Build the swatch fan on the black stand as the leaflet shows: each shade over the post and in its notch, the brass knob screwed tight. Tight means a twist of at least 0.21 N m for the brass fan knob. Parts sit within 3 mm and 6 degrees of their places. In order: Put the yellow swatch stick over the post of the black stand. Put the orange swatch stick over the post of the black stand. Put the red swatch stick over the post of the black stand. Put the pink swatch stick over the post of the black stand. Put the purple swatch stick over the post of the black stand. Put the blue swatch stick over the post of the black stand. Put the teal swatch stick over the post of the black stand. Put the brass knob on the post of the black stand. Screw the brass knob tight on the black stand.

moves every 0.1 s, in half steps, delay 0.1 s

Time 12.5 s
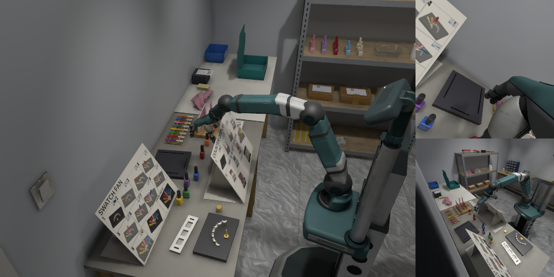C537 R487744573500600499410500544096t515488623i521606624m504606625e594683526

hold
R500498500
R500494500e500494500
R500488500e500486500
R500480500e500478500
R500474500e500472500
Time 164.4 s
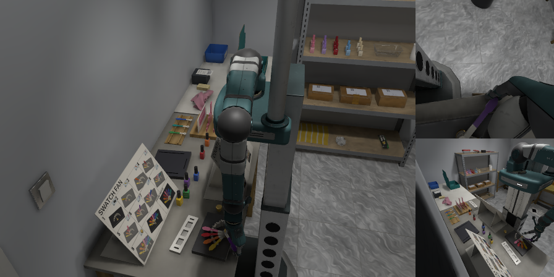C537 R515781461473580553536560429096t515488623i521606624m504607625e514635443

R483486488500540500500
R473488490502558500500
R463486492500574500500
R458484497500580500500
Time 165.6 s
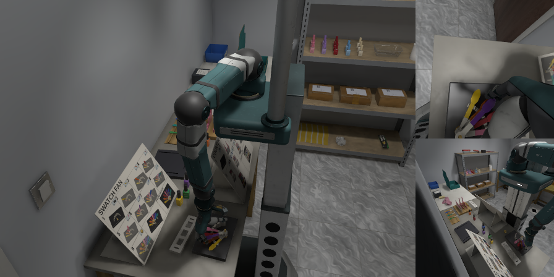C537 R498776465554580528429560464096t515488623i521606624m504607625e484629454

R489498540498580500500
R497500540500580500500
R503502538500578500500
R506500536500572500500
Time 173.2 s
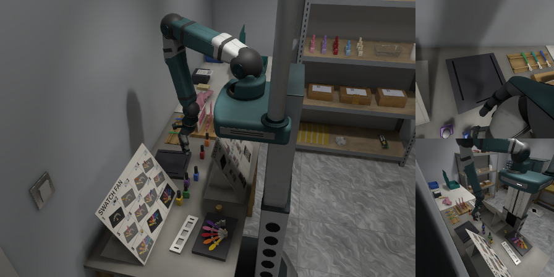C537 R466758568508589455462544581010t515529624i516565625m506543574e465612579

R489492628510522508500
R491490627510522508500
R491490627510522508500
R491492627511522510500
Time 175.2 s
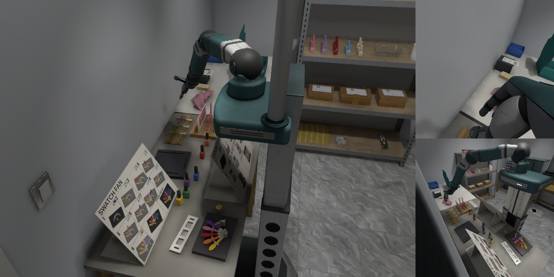C537 R455752690455589505518504598010t515529624i516565625m506543574e498639605

hold
R500502500
R500508500e500508500
R500522500e500520500
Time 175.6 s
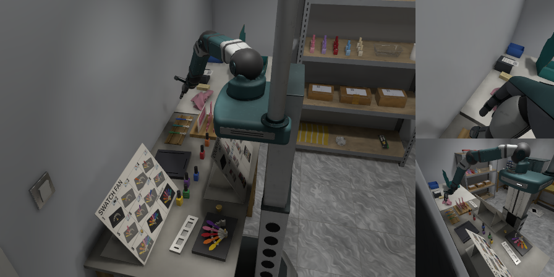C537 R455753691455589505518504598010t515529624i516565625m506543574e498640605

R500536500e500536500
R500546500e500548500
R500552500e500554498
R500552498e500552498
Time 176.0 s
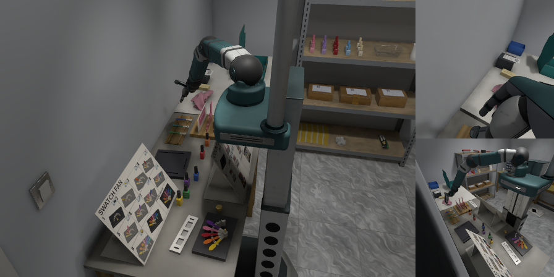C537 R455760691455589505518504598010t515529624i516565625m506543574e498647605

R500544498e500544500
R500538500e500538500
R500538500e500540500
R500536500e500534500
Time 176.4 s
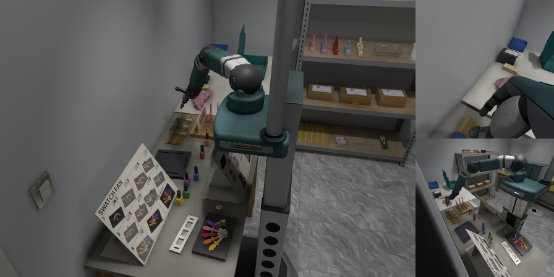C537 R455770690455589505518504598010t515529624i516565625m506543574e498657605

R500536500e500536500
R500536500e500536500
R502530500e500528502
R500516500e500514502
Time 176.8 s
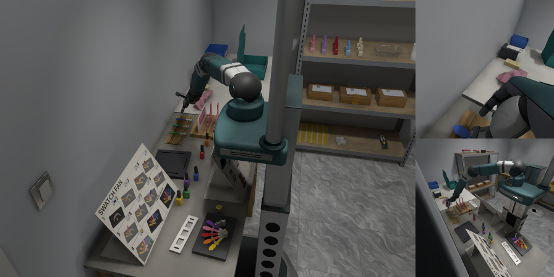C537 R455778690455589505518504598010t515529624i516565625m506543574e498665605

R500504500
hold
hold
hold
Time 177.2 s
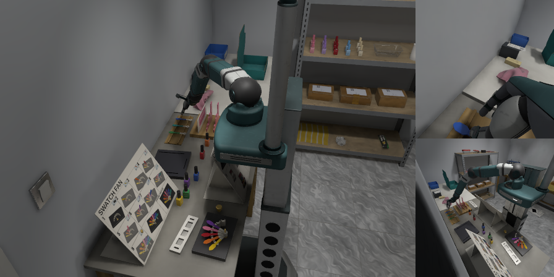C537 R455780690455589505518503598010t515529624i516565625m506543574e498667605

R500504500
R502520500
R501536498
R501546498
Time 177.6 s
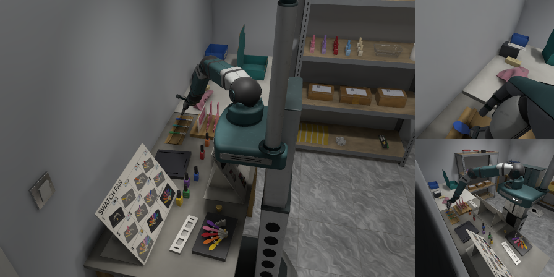C537 R455781690455589505518503598010t515529624i516565625m506543574e498669605

R502546500
R502538500
R502528500
R502520500
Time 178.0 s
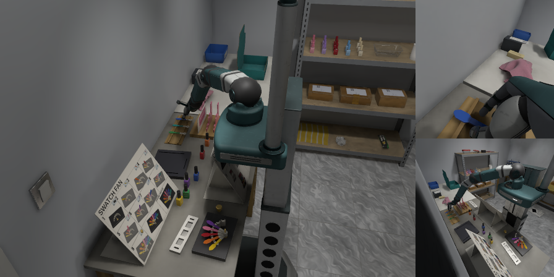C537 R455791690455589505518504598010t515529624i516565625m506543574e499679603

R502512500
R500506500
hold
hold
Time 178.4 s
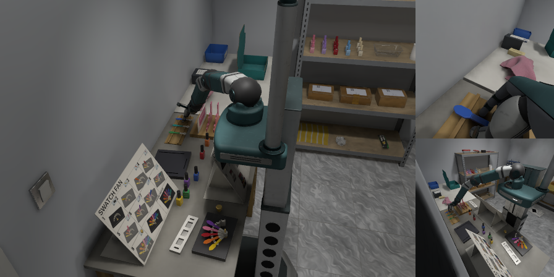C537 R455794690455589505518503598010t515529624i516565625m506543574e499683602

hold
Rt500505500i500496500
hold
Rt500505500i500496500
Rt500504500i500496500
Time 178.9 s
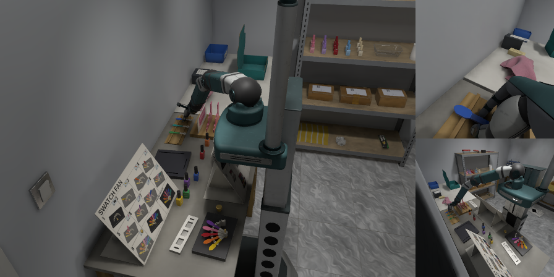C537 R455794690455589505518503598005t515533624i516562625m506543574e499684602

Rt500504500i500496500
Rt500502499i500497499
Rt501507498i501492498m500500498
Rt501513496i502488496m500500497
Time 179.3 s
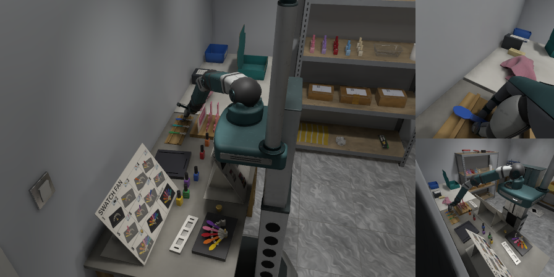C537 R455794690455589505518503598000t515536624i516558625m506543574e499684602

Rt501515495i502486495m500500497
Rm500500497
Rt502514495m500500497
Rm500500497
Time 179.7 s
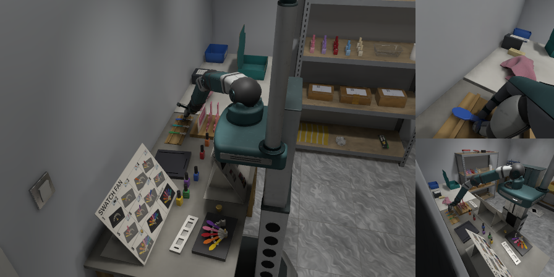C537 R455794690455589505518503598000t515537624i516557625m506544570e499684602

Rm500500497
R502498500
R502494500m500500497
R502486500
R500476502m500500497
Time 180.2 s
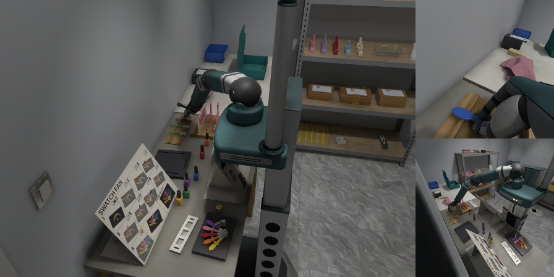C537 R455793690455589505518504598000t515537624i516557625m506544567e499683602

R500472500
R500472500
R500480498m500501498
hold
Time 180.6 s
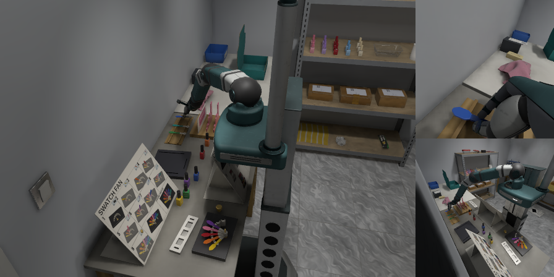C537 R456788690455589506518503598000t515537624i516557625m506544564e499676604

hold
hold
R500496500
R500486500e500486500
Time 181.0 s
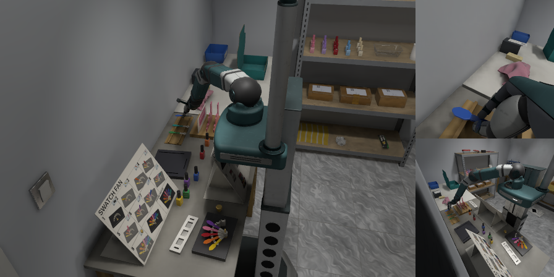C537 R456787690455589505518503598000t515538624i516557625m506545562e498674604

R500470500e500470500
R500456500e500456500
R502448500e500446502
R502450500e500448502
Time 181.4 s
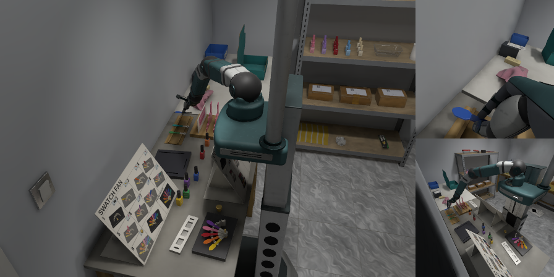C537 R455779690455589505518503598000t515538624i516557625m506545562e498668605

R500456500e500456500
R500458500e500458500
R500460500e500460500
R500460500e500460500
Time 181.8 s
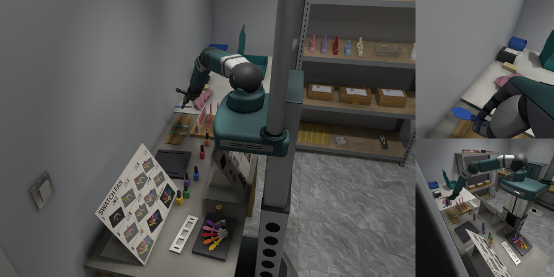C537 R456770690455589505518503598000t515538624i516557625m506545562e498658605

R500462500e500462500
R500464500e500464500
R500468500e500468498
R500476500e501478498
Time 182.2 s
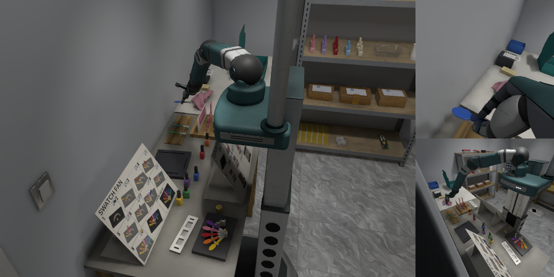C537 R456761690455589505518503598000t515538624i516557625m506545562e498649605

Re501492498
hold
R500500498e500500500
hold
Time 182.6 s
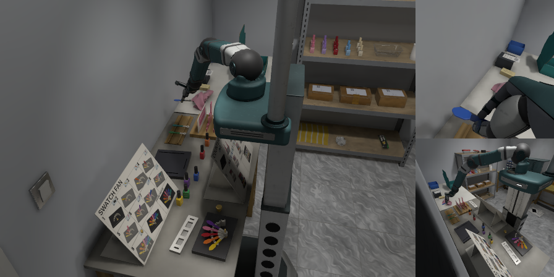C537 R456760690455589505518503598000t515538624i516557625m506545562e499647604

hold
R499484480497494495500
R498470455493486487500
R496474421488474476500
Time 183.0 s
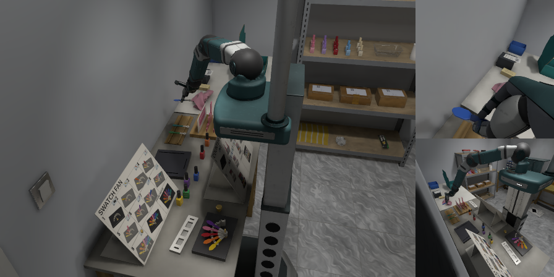C537 R456757687457590503515504599000t515538624i516557625m506545562e498644605

R493490391482462467500
R490496377478456466500
R489498373478454466500
R491500373481454470500
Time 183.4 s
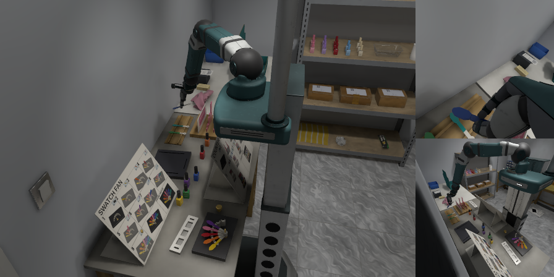C537 R455755664480596482491516598000t515538624i516557625m506545562e493627604

R494504370481454474500
R496504369487458478500
R496506369490460484500
R498506369492462485500
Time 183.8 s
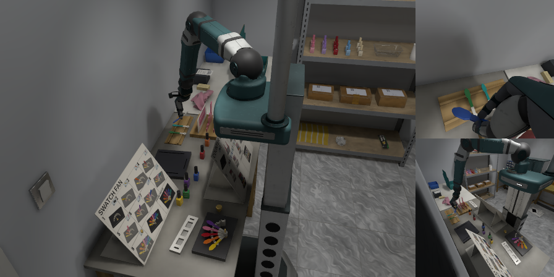C537 R456756636505595470464529589000t515538624i516557625m506545562e486618599

R500506367493464489500
R504506366496466491500
R506506365496468493500
R506504367497468495500
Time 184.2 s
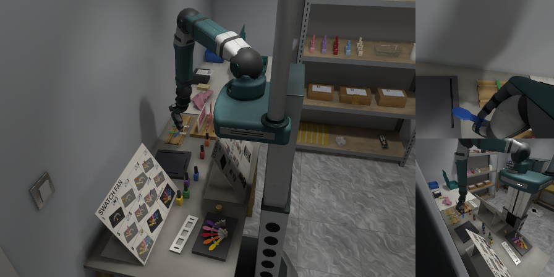C537 R457757608520593470445535575000t515538624i516557625m506545562e478612592

R508504369497470495500
R508506369497470497500
R510506366500470498500
R512508366500470500500
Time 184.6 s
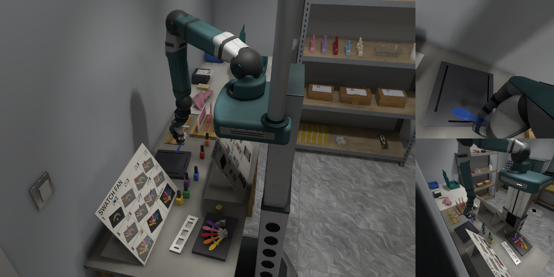C537 R460759581529592475430538560000t515538624i516557625m506545562e468611582

R514510367498472500500t503513496i502486495
R519514368499474502500
R521516372499474504500
R523516378497476507500
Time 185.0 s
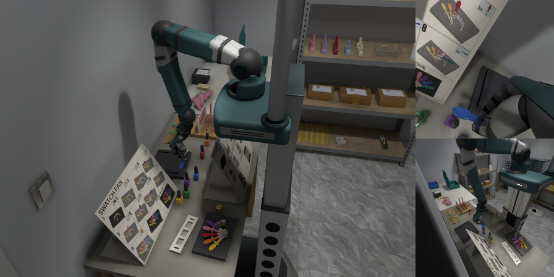C537 R464761554532593481418537544000t516537624i516557625m506545562e455615566

R522516384496478507500t502512496i502488495
R522518390496480507500t502511496i502489496
R523518396494480508500t502510496i502490496
R524518402494480508500t501510496
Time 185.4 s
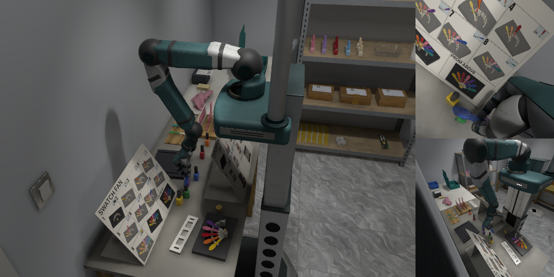C537 R469765531530594484410534528000t516537624i516557625m506545562e446624543

R526518408492482508500t501511496i502489496
R527518412492482508500t501513496i502487495
R529518413489480507500t501514496
R529518415489480507500i502486495
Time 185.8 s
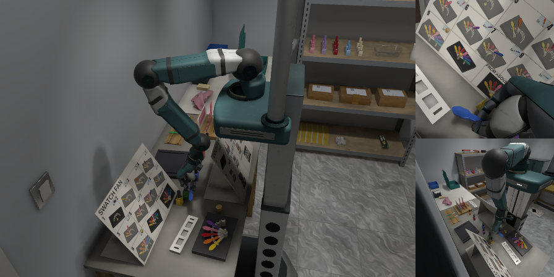C537 R474768512528595484405530513000t516537624i516557625m506545562e445632517

R532516417487480507500t501514495
R535514420487480507500
R537514422487478507500t502512496i502488495
R539512421485478506500t501510497i501489496
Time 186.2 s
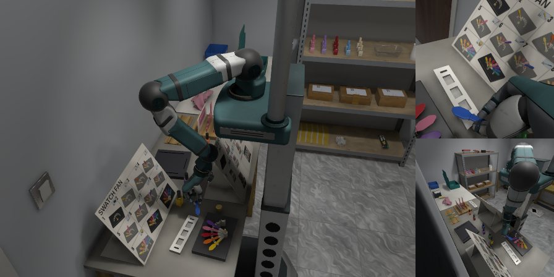C537 R481772495526595480403525496000t516538624i516557625m506545562e452640492

R543512422485476506500t501509497
R548508425483476506500i501490497
R555506428481474506500
R562502432479474507500
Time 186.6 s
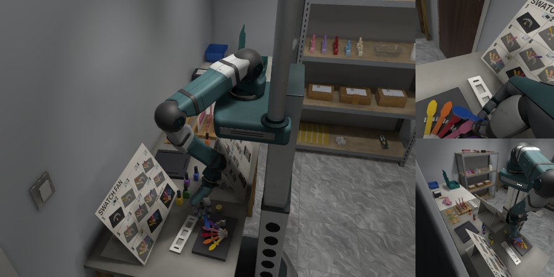C537 R490774478525593474405519476000t516537624i516557625m506545562e466646471

R568500439477474505500t501508497i502491496
R576498445474474504500t501507498i502492497
R579498453472474502500i501493498
R575500462471476501500t501511496i501490496
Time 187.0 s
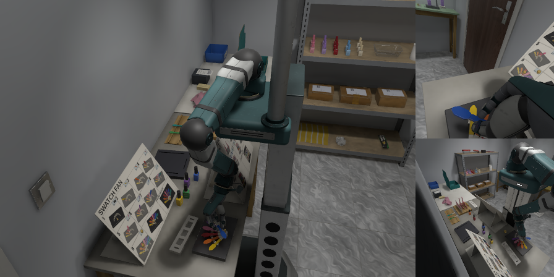C537 R505774465528589464411510455000t516537624i517557625m506545562e486653456

R567506472475480500500t501513495i502487495
R549518482481484498500t501513496
R535528490487490497500t501513496i502486495
R518520496t501514495
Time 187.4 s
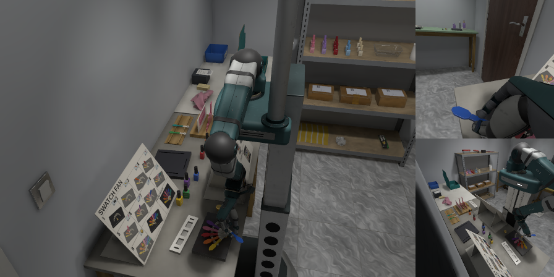C537 R517776460533582454418502443000t516537624i517557625m506545562e504662451

R506506499
Rt501513495i502487495
Rt501512496i502488495
R499500502t501510497i502488496
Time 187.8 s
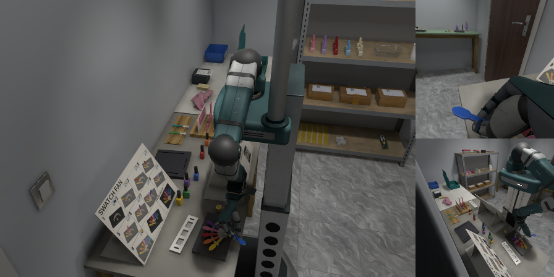C537 R519778459535581453419501442000t516538624i516557625m506545562e507665452

R494502508501500504500i502489496
R489502515501502506500t501512496i502488496
R489504515
R491508514501502504500
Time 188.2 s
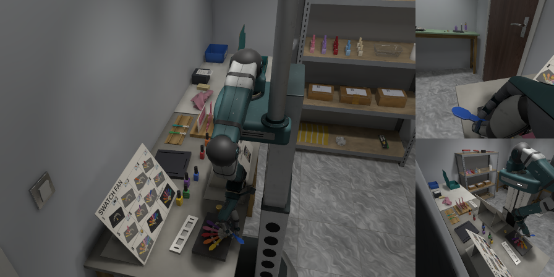C537 R517778461532582454418500443000t516537624i516557625m506545562e506666453

R494512510t501510496i502489496
R497512505t501510497i501490497
R495508505500500502500t501509497
R493504506t501510497i502489496
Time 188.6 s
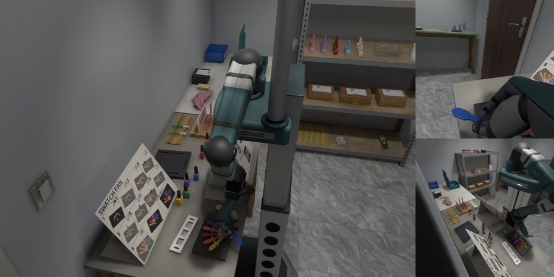C537 R516781463530583454418498443000t515537624i516557625m506545562e504669455

R498502500i502490496
R503500493t501508498i502491497
R500500498500500500500i501492497
R495500503500502502500t501510497i501491497
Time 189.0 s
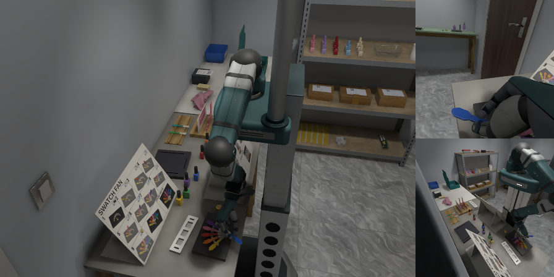C537 R516781462530583454418498443000t515537624i517557625m506545562e504669455

R496500501
R501500496500500498500t501509497i501492497
R500500498500500500500t501508497
R497500503
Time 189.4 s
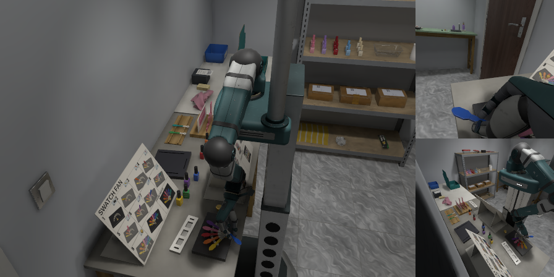C537 R515781462530583454417498444000t516537624i516557625m506545562e503669455

R498500500t501509497
R501500496t501512496i502489496
R502502500t501514495i502487495
R499504504i502486495
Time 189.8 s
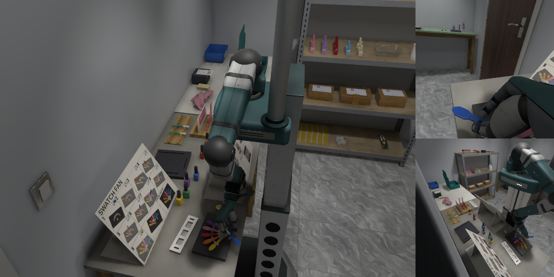C537 R515781462529584454418498443000t516537624i516557625m506545562e503669455

R501506504t501514495
R504506499500500498500
R504506499
R500506502t501513496i502487495
